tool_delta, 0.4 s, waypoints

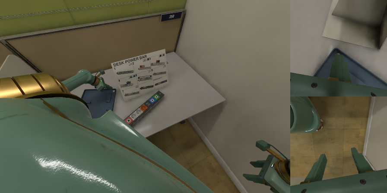R 436 500 -26, 0 100 0, 79 0 61, 58. L -280 614 503, 50 83 24, 43 0 -90, 0. Base. Head 37 56. Camera 1423, 0 83 56, 100 0 0

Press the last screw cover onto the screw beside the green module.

R500500500 L494501528501500499500
